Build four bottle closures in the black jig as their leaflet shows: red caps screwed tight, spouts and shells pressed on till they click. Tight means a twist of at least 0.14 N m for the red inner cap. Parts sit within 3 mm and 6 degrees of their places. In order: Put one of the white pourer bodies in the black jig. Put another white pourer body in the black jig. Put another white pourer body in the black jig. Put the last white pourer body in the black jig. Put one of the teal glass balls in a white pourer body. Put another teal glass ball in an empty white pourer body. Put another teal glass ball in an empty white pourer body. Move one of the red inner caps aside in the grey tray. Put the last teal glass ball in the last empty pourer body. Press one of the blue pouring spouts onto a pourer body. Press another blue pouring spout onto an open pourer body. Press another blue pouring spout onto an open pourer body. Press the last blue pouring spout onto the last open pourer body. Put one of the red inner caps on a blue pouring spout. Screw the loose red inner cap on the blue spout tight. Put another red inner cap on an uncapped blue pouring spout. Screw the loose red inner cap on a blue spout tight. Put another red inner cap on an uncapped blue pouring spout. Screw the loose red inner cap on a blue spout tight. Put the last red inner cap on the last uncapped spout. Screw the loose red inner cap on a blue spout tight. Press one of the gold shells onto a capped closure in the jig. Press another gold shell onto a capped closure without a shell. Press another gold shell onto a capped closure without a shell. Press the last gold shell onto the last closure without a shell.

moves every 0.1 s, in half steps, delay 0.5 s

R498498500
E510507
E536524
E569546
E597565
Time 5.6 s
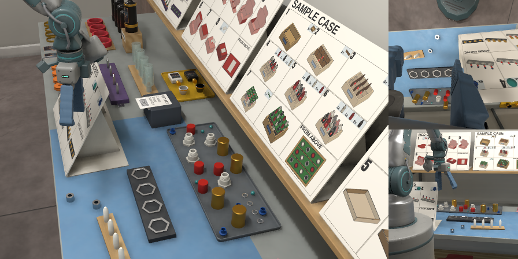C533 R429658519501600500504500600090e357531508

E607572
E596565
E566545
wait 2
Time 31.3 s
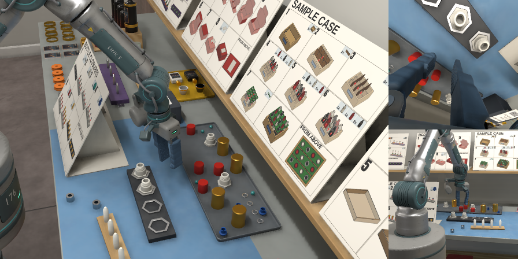C533 R490698522510599509436500576038e412571511

R528496589506540464500
R522498580506536462500
R519498573503532464500
R515498567502530466500
R515502558500526470500
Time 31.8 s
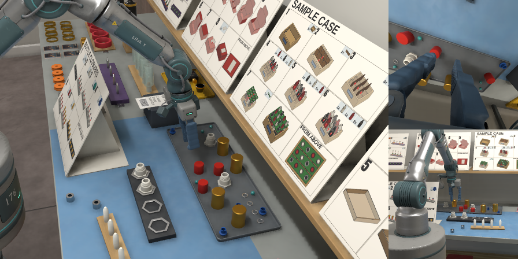C533 R506696545519598504473501596038e417578524

R516506547499522474500
R517508531500514482500
R514510514501508490500
R508508501
hold
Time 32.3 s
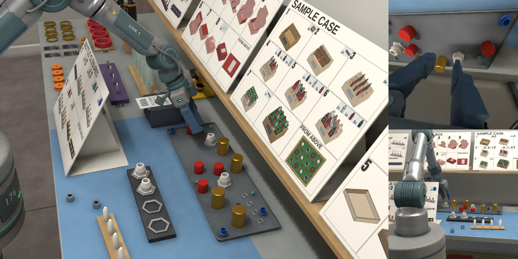C533 R513696566547588496505502600038e414580538

hold
hold
hold
hold
hold
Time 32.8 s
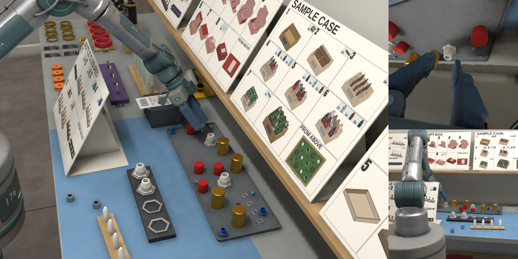C533 R517699573558581490517501599038e415585545

R497496496
hold
hold
hold
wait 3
R502506500
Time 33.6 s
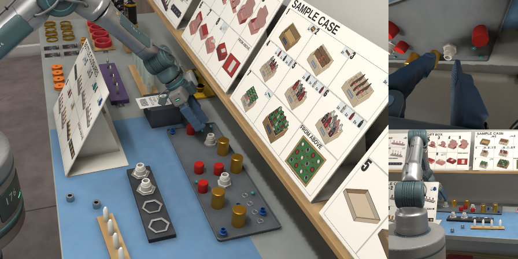C533 R517699573558581490517500599038e415585545

R508518501
R518532499
R528540495
R529538493
R525534492502500498500
R519524491
R513516492
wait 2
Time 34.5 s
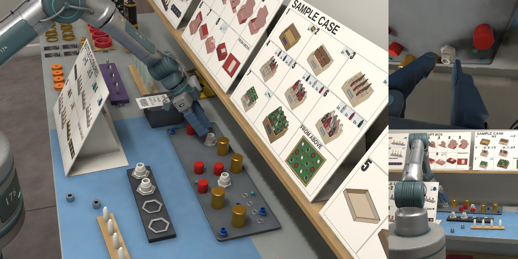C533 R521705573558581490517501599038e419591546

hold
R498498498500500500462
hold
hold
hold
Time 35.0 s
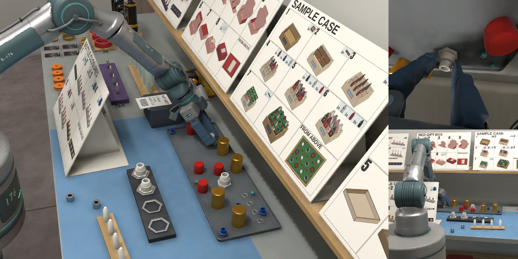C533 R526712572558581490517500599038e423597546

hold
hold
R496484499
R490470500
R474456502
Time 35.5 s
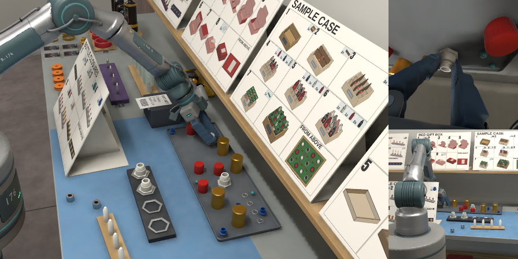C533 R526712572558581490517500599029e423598546

R458450503
R446448495501496504500
R442450479499490508500
R444464454501480516500
R449480432501472522500
R455492420502470526500
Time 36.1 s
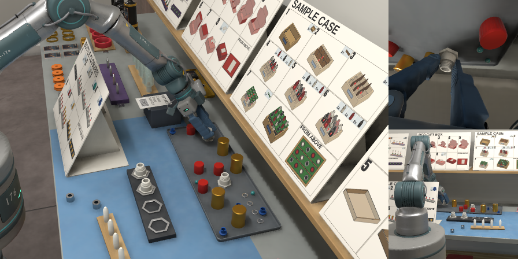C533 R523706572558581490517500599029e421593546

R460496421501470524500
R462496419500466522500
R460496415498464522500
R458496407497462520500
R457498403497462514500
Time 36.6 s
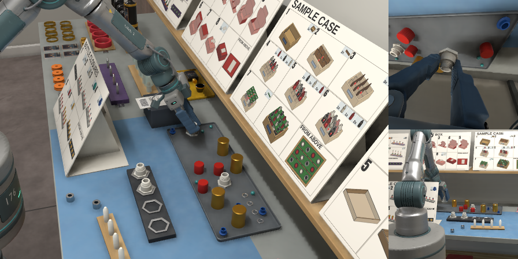C533 R509697562550587499501501600029e412578537

R455500400498460508500
R457498400499460502500
R459500404502460494500
R461500407506462489500
R465502412510464487500
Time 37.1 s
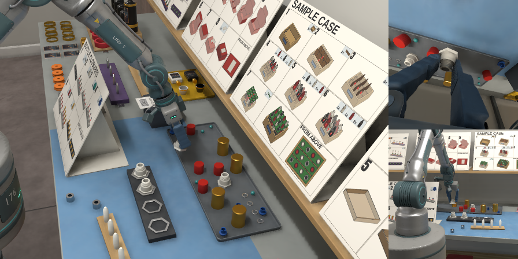C533 R499697540532594510470500595029e411571521

R467502420513466485500
R466504421515466484500
R465502419518464484500
R467506426519468485500
R472512440515472487500
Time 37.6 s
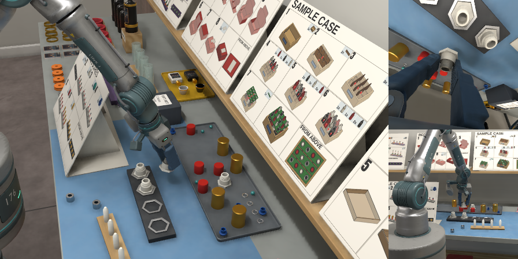C533 R489697515529593523439500579029e407566505

R480522460511482492500
R488526479505490497500
R496526493
R498518501
R497508502499500498500
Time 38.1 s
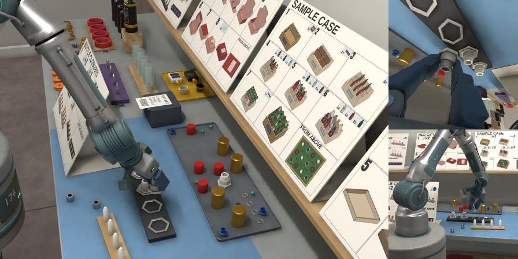C533 R480699494532583545419499558029e406568485

R497502502
hold
hold
hold
hold
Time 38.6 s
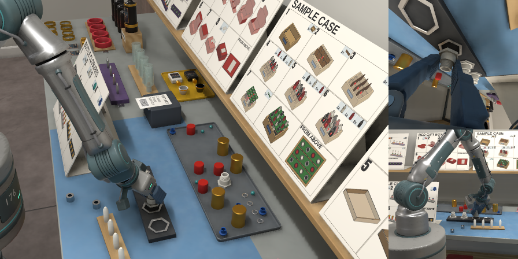C533 R479705490530581550415500552029e410574478

hold
R499498506
hold
hold
hold
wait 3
